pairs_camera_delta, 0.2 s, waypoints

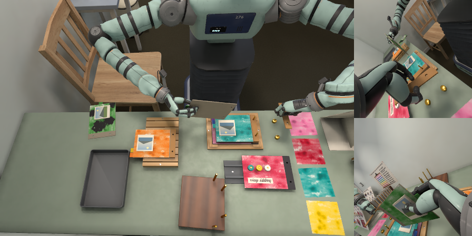R 66 -38 816, 99 5 11, 0 90 -43, 2, tips 13 30 104, 21 44 106, 6 45 105. L 403 -10 838, 5 45 89, 100 -1 -5, 9, tips 14 -23 91, 15 -53 92, 5 -37 55. Base. Camera 883, -5 -45 -89

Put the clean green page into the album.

R: position x=+51 y=-4 z=-2 rotation rx=+2.4 ry=+0.6 rz=+1.2 grip=-1 thumb thumb_x=+2 thumb_y=+12 thumb_z=-4 index index_x=-2 index_y=-7 index_z=-3 middle middle_x=-1 middle_y=-6 middle_z=-3 | L: position x=+0 y=+0 z=+0 rotation rx=+0.0 ry=-0.1 rz=+0.0 grip=-9 thumb thumb_x=+0 thumb_y=-3 thumb_z=-1 index index_x=+1 index_y=+5 index_z=-2 middle middle_x=+0 middle_y=+0 middle_z=+0 | base forward=+0 left=+0 turn_left=+0.0
